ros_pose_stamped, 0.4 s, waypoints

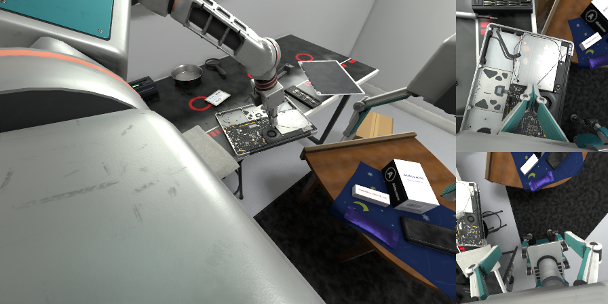R 492 47 253, 0 0 -100, 0 -100 0, 144. L 610 379 38, 32 -9 -94, -27 -96 0, 0. Camera 160 60 510, 38 50 -78, 80 -61 0
right_pose: {position: {x: 0.4922, y: 0.0467, z: 0.2535}, orientation: {x: -1.000, y: 0.000, z: 0.000, w: 0.000}}
right_gripper: {position: 0.1439}
left_pose: {position: {x: 0.6096, y: 0.3788, z: 0.0379}, orientation: {x: 0.976, y: -0.135, z: 0.169, w: 0.021}}
left_gripper: {position: 0.0000}

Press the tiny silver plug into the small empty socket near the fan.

right_pose: {position: {x: 0.4927, y: 0.0470, z: 0.2539}, orientation: {x: -1.000, y: 0.000, z: 0.000, w: 0.000}}
left_pose: {position: {x: 0.6093, y: 0.3787, z: 0.0419}, orientation: {x: 0.976, y: -0.134, z: 0.168, w: 0.022}}
